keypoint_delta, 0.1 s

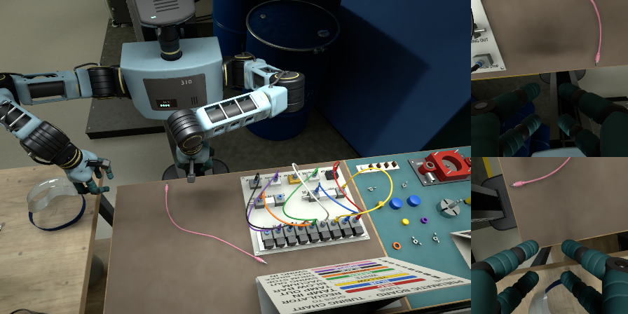R -367 704 400, 15 98 11, -8 12 -99, 22, tips 19 -18 131, 19 20 131, -19 19 131, -19 -19 131. L -94 677 451, 1 97 25, -100 1 -2, 17, tips 19 16 131, 19 -17 131, -19 -17 131, -19 17 131. Base. Camera 1786, 2 82 57, 100 -3 0

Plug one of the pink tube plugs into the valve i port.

R486503490510496501527494512t500503499i500495498m500494498r500506498 L444546488490492523499493524t500500500i500500500m500500500r500500500 B500500500
